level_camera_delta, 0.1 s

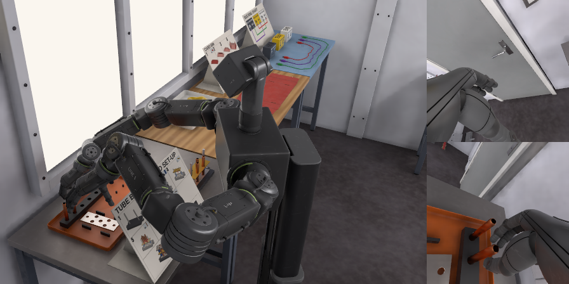R -491 1116 1350, 0 100 0, -82 0 -57, 23, tips 13 22 105, 20 57 105, 5 58 106, -9 34 56, -18 33 50. L -285 774 909, 0 100 0, 99 0 12, 81, tips 13 10 103, 18 -89 104, 3 -90 105, -11 -90 102, -24 -88 86. Base. Camera 2071, 2 53 85, 100 -4 0

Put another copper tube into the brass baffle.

R500500500500500500490t500506500i500495500m500494500r500500500l500500500 L500500500 B500500500
